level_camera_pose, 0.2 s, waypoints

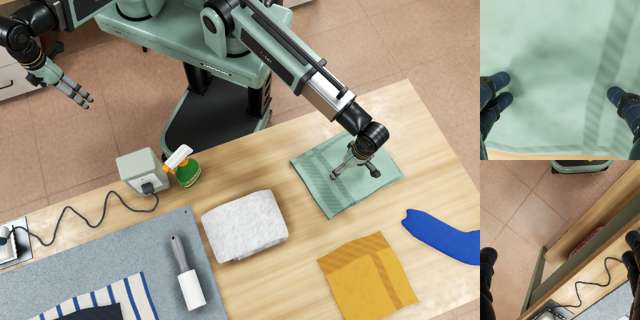R -509 872 516, 0 100 0, 91 0 -41, 126, tips 0 -75 146, 12 74 147, -12 74 147. L 319 1098 365, 0 100 0, -85 0 -53, 98, tips 0 58 146, 12 -58 147, -12 -57 147. Camera 2008, -2 94 34, 100 2 0
R373718379500600500591500459126t500500500i500500500m500500500 L580774341500600500415500447098t500500500i500500500m500500500

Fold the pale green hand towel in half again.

L581770341500600499408500462085t500495499i500512500m500511500
